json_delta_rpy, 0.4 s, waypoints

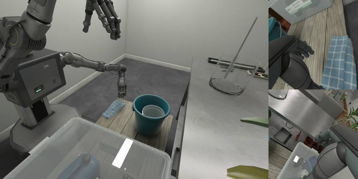R 703 -93 842, 0 0 -100, 100 0 0, 114, tips 18 -13 147, 25 124 148, 5 125 149, -15 125 145, -33 123 122. L 516 451 160, 0 0 -100, -49 87 0, 101, tips 18 4 148, 25 -115 149, 5 -115 149, -15 -115 145, -32 -114 127. Camera 1016 -545 950, -28 79 -55, 92 38 8

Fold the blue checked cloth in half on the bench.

{"right": {"position": {"x": -0.3, "y": 0.0, "z": 0.1}}, "left": {"position": {"x": 7.1, "y": -56.7, "z": -65.0}, "rotation": {"roll": -0.2, "pitch": 0.0, "yaw": -28.5}, "thumb": {"thumb_x": 0.1, "thumb_y": -0.2, "thumb_z": 0.1}, "index": {"index_x": -0.1, "index_y": 0.2, "index_z": -0.3}, "middle": {"middle_x": -0.2, "middle_y": 0.0, "middle_z": -0.3}, "ring": {"ring_x": -0.1, "ring_y": 0.0, "ring_z": -0.4}, "little": {"little_x": -0.6, "little_y": -2.6, "little_z": -1.3}}}
